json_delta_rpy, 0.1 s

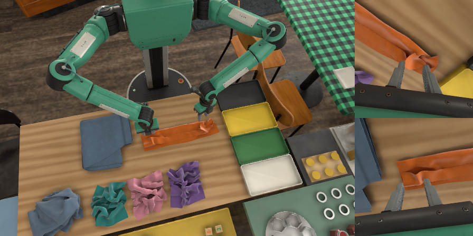R 573 -169 104, 0 0 -100, 0 100 0, 40. L 550 136 108, 18 -5 -98, -36 93 -11, 36. Base. Camera 1035 -170 1293, -39 13 -91, 25 97 3

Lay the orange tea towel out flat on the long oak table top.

{"right": {"position": {"x": 1.0, "y": 0.2, "z": -2.4}}, "left": {"position": {"x": -2.3, "y": -0.3, "z": -1.4}, "rotation": {"roll": -0.6, "pitch": -1.6, "yaw": 3.5}}}
